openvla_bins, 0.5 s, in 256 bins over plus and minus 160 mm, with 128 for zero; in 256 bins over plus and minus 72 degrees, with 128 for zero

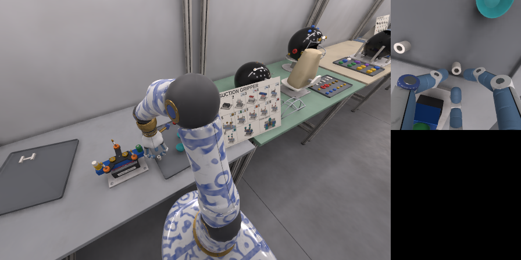R -187 111 709, 0 68 73, 34 69 -64, 28, tips 0 -22 147, 19 11 146, -19 11 146. Base. Head -30 47. Camera 657, 0 -68 -73

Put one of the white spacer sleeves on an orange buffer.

128 132 132 127 128 128 50 128 128 128 128 128 128 128 128 128 128 128 128 128 128
